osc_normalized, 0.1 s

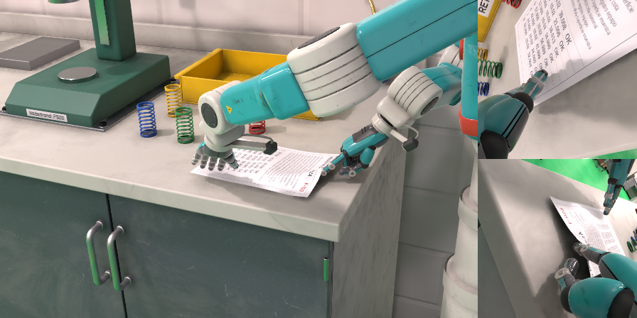R 213 62 847, 0 0 -100, 94 34 0, 0, tips 20 55 58, 17 92 67, 3 27 42, -7 24 39, -14 25 36. L 398 186 861, 9 25 -96, -50 85 18, 20, tips 37 -68 49, 18 -95 64, 3 -101 68, -11 -96 64, -27 -81 56. Camera 6 912 1324, 39 -80 -45, -91 -42 -4

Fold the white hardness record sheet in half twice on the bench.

[0.000, 0.000, 0.000, 0.000, 0.000, 0.000, 1.00, 0.000, 0.000, 0.000, 0.000, 0.000, 0.000, 0.000, 0.000, 0.000, 0.000, 0.000, 0.000, 0.000, 0.000, 0.000, -0.002, 0.002, -0.026, 0.000, 0.000, 0.000, 0.39, 0.000, 0.000, 0.000, 0.000, -0.010, -0.010, 0.000, 0.000, 0.000, 0.000, 0.000, 0.000, 0.000, 0.000, 0.000]
